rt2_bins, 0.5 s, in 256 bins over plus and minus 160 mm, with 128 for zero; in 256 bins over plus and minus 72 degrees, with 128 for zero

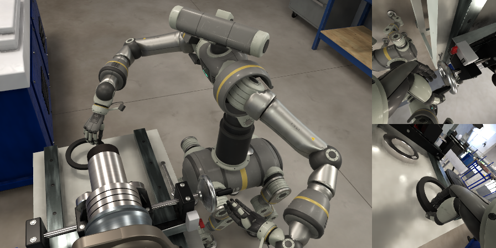R 663 -13 56, 7 8 -99, 64 76 10, 11, tips 14 27 104, 18 51 106, 4 51 106, -11 53 102, -24 45 92. L 322 485 169, 45 -77 45, 0 50 87, 42, tips 13 -12 105, 18 -67 105, 3 -67 105, -10 -67 102, -23 -69 92. Camera 679 948 1006, -28 -68 -68, -94 33 6

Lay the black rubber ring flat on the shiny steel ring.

0 101 194 157 135 122 128 255 128 131 126 128 126 127 128 126 127 128 128 128 128 128 128 128 128 128 128 128 128 122 128 128 128 128 128 128 128 128 128 128 128 128 128 128 128
